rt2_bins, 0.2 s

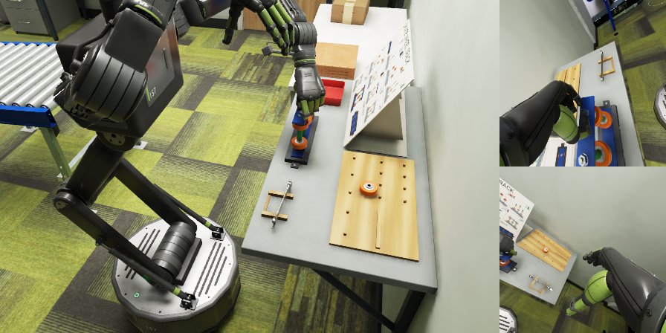R 405 -134 1282, 0 0 -100, 100 0 0, 96, tips 15 -12 123, 21 106 124, 4 106 125, -13 107 122, -28 104 102. L 463 130 948, 0 1 -100, -42 91 1, 10, tips 17 -29 107, 17 -65 108, 7 -43 74, -10 -40 66, -22 -39 59. Base. Camera 595 -816 1599, -22 71 -67, 96 27 -3

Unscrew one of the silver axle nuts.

0 128 128 128 128 128 128 0 128 128 128 128 128 128 128 128 128 128 128 128 128 128 128 127 128 128 128 128 73 228 128 128 128 128 128 128 128 128 128 128 128 128 128 128 128 128 128 128
